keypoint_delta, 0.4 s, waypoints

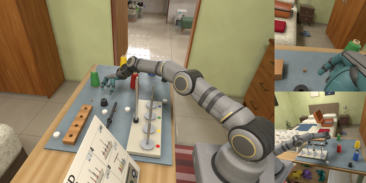R -150 570 781, -32 87 -36, -75 0 66, 31, tips 13 9 104, 13 69 105, 5 37 62. Base. Camera 662, 2 59 81, 100 -3 0

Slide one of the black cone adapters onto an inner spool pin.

R489536485500501503500500504t500501500i500499500m500500500 B500500500
